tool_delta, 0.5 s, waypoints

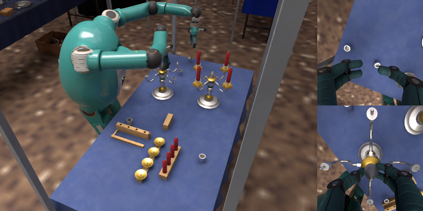R 7 910 1402, 2 100 1, 63 -1 -77, 21, tips 0 -19 145, 12 20 146, -12 18 146. L 226 916 1670, 0 100 -1, 1 -1 -100, 30, tips 0 24 129, 12 -23 130, -12 -23 130. Base. Camera 1883, -1 66 75, 100 2 0

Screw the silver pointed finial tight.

R503501500500501624486t500529484i500474489m500477490 L500500500500500500499t500500500i500500500m500500500 B500500500
